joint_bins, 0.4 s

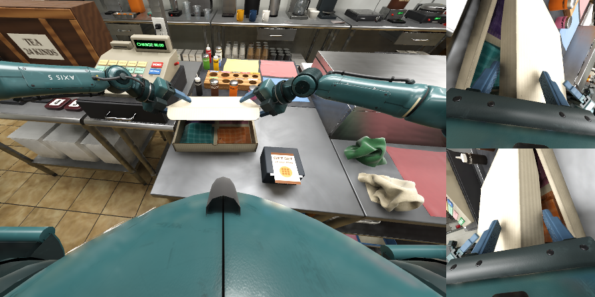R joints 87 46 -96 96 89 -37 -109, 573 -102 144, 43 57 -70, -20 -70 -69, 75. L joints 106 47 -124 92 -50 27 36, 576 158 146, 39 -60 -70, 14 -71 69, 71. Torso joints 431. Base. Head 0 52. Camera 104 0 492, 62 0 -79, 0 -100 0

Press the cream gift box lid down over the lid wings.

129 128 127 130 123 128 134 166 128 128 128 128 128 128 128 164 128 128 128 128 128 128
